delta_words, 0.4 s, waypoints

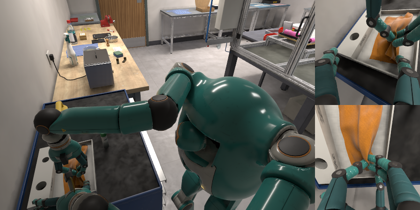R -286 567 380, 3 100 1, 94 -3 35, 0, tips 0 -7 143, 12 6 145, -12 7 145. L -303 578 309, -66 57 49, 72 28 64, 126, tips 0 74 146, 12 -74 147, -12 -74 147. Base. Camera 619, -1 60 80, 100 1 0

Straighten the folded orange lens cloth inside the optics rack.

R left 9 up 10 near 3t500505498i500495498m500495498 L down 4 near 1 tipnear 1t500501499i500500500m500500500 B500500500
